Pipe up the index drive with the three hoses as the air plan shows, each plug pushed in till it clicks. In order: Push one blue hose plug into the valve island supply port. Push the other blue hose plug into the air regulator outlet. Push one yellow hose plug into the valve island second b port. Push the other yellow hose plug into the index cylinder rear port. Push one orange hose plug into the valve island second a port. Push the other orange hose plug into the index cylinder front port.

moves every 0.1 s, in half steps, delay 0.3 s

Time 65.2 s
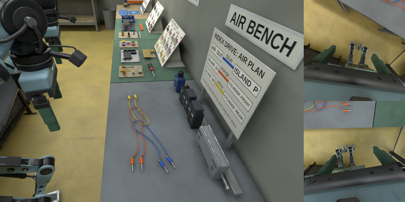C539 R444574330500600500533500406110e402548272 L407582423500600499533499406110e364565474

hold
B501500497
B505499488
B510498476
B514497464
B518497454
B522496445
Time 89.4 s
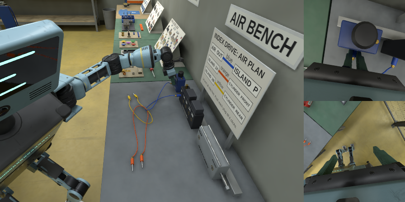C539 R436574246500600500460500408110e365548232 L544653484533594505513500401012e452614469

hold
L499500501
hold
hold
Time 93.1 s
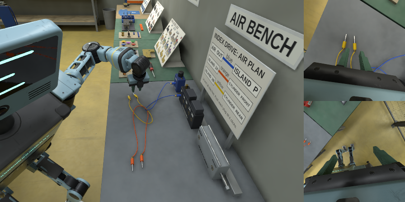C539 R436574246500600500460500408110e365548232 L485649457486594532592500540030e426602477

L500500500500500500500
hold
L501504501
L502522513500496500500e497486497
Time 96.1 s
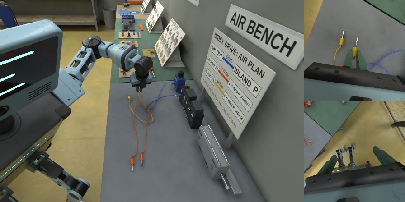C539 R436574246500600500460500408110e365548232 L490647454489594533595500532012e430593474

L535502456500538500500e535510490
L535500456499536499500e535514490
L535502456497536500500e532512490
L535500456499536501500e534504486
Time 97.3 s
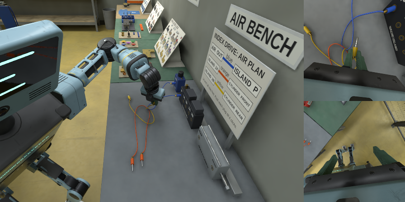C539 R436574246500600500460500408110e365548232 L513647425516594531587501451012e451590464

L534500454499536499500
L534500454500536500500
L534500454499536501500
L536502454497536500500
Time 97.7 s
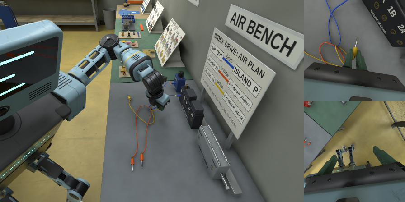C539 R436574246500600500460500408110e365548232 L520647415524594525570501429012e456584458

L538504459499536499500
L541508464500536500500
L545512474500538500500
L547516484499536499500
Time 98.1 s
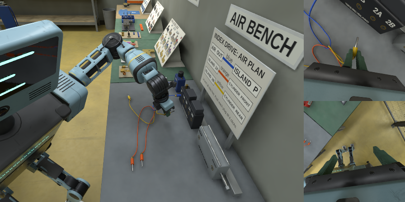C539 R436574246500600500460500408110e365548232 L528647405530594517548500412012e461581452

L540518494499530499500
L531516500500520500500
L521512501
L511506500
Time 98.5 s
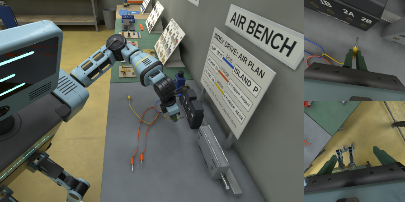C539 R436574246500600500460500408110e365548232 L538650399533594508522500402012e466581448

L506502500
hold
hold
hold
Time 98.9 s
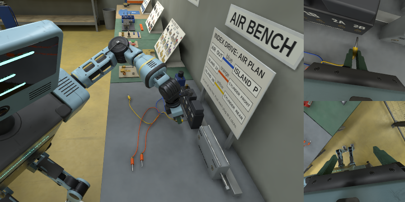C539 R436574246500600500460500408110e365548232 L543653398534594505513500401012e468583446

hold
L501498504500502500500
L506498508
L510500510
L514500506
L514500503
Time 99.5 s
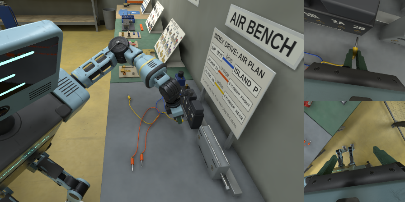C539 R436574246500600500460500408110e365548232 L543653399534594505513500401012e468583446

L516498501
L516500501
L513500501
L507500501
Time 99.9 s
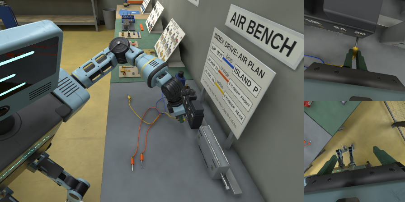C539 R436574246500600500460500408110e365548232 L546653400534594504512500401012e469583446

hold
hold
hold
L510500501
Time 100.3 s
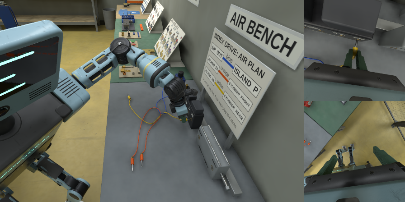C539 R436574246500600500460500408110e365548232 L548652400534594504512500401012e470583444

L518500504
L524500504
L528500505
L527500504
L531500505
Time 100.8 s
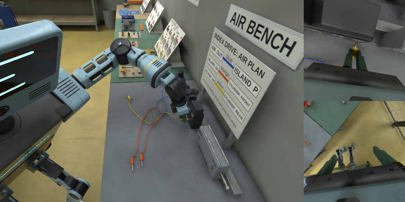C539 R436574246500600500460500408110e365548232 L550652400533594504512500401012e471583443

L533500507
L526500505
L518500504
hold
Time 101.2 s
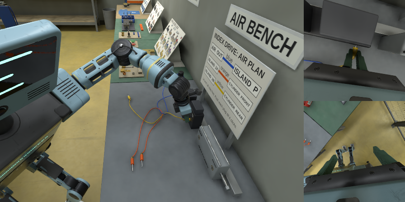C539 R435574246500600500460500408110e365548232 L553652401532595504512500401012e473584441

L513500504
L506500503
L501500501
L497500500
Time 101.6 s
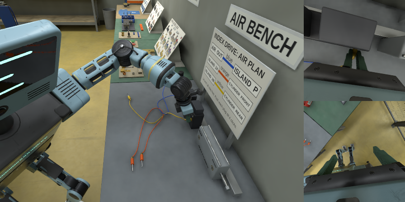C539 R435574246500600500460500408110e365548232 L554652401532595504512500401012e474584440

L496498501
hold
hold
L497498500500500500518
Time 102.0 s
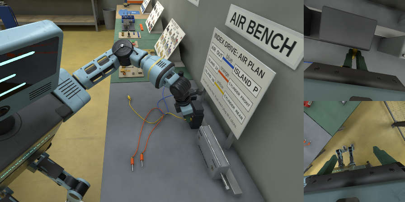C539 R436574246500600500460500408110e366548232 L554653401533594504512500401012e473584441

hold
hold
hold
hold
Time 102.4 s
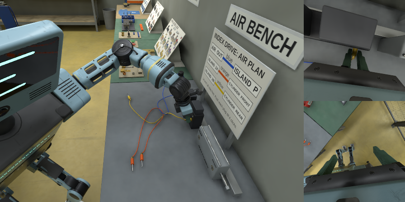C539 R436574246500600500460500408110e365548232 L554653401534594504512500401023e473584441

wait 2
L490482499
L480464497
L470444496
L460432495
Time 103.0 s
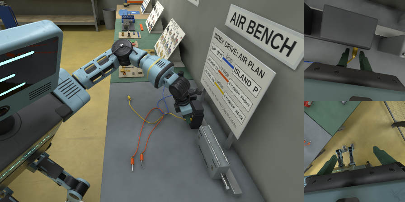C539 R436574246500600500460500408110e365548232 L554652401534594504512500401030e473584441

L446424492
L435424489
L433432491
L439442491
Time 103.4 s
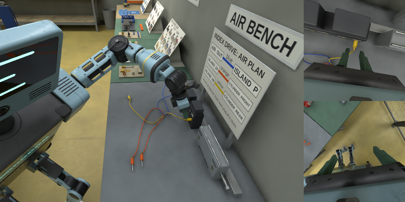C539 R436574246500600500460500408110e365548232 L547641400534594504512500401030e468580445

L452458492
L466472495
L483488497
L494496500
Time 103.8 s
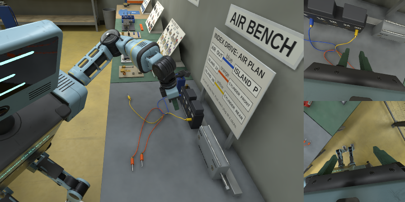C539 R436574246500600500460500408110e365548232 L533626399534594504512500401030e460576451

hold
L500500500
hold
L500502500500498500500
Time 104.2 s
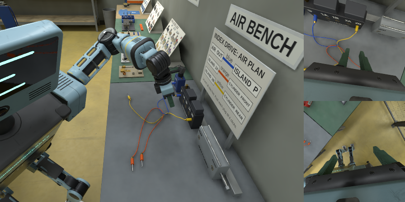C539 R436574246500600500460500408110e365548232 L528622398534594504512500401030e457575452

L497504506500494500500
L493506513500490500500
L490508521501484501500e490492504
L488510527501478501500e486486503
L482512533501472501500e482486504
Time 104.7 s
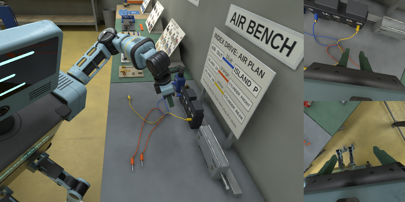C539 R436574246500600500460500408110e365548232 L528623399534594505515500401030e457575452

L478518540503466503500e479488507
L474518547503462503500e476486507
L469520554503458500500e470484510
L464522560503454500500e466484512
